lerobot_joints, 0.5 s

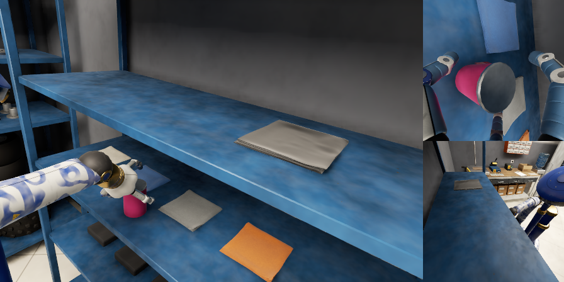R joints -38 -23 24 118 26 37 37, 184 413 963, 21 71 -67, 93 8 37, 120, tips 0 -66 145, 57 34 147, -56 45 146. Torso joints 252. Camera 295 -276 1424, 15 91 -39, 99 -13 10
{"j1.pos": -38.2, "j2.pos": -22.7, "j3.pos": 24.3, "j4.pos": 117.9, "j5.pos": 26.5, "j6.pos": 37.5, "j7.pos": 36.9, "grip.pos": 84, "thumb_x.pos": 0.0, "thumb_y.pos": -65.5, "thumb_z.pos": 145.5, "index_x.pos": 57.4, "index_y.pos": 33.5, "index_z.pos": 147.0, "middle_x.pos": -56.0, "middle_y.pos": 44.8, "middle_z.pos": 146.1, "t1.pos": 252.1}

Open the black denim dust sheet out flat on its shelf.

{"j1.pos": -38.3, "j2.pos": -22.7, "j3.pos": 24.2, "j4.pos": 118.1, "j5.pos": 26.6, "j6.pos": 37.4, "j7.pos": 36.8, "grip.pos": 87, "thumb_x.pos": 0.0, "thumb_y.pos": -70.5, "thumb_z.pos": 146.3, "index_x.pos": 57.6, "index_y.pos": 33.7, "index_z.pos": 146.9, "middle_x.pos": -61.5, "middle_y.pos": 35.7, "middle_z.pos": 146.7, "t1.pos": 252.3}
